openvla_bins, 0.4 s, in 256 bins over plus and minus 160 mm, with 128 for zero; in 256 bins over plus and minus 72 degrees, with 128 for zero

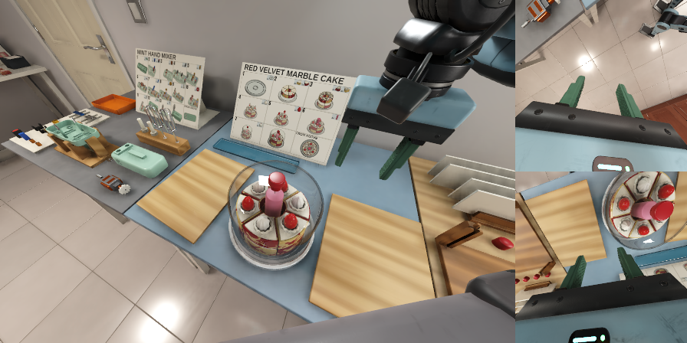R 172 -12 282, 0 69 72, -89 -33 31, 58. L -496 60 258, 0 69 72, 36 67 -64, 58. Base. Camera 455, 0 -69 -72

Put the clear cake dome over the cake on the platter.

done
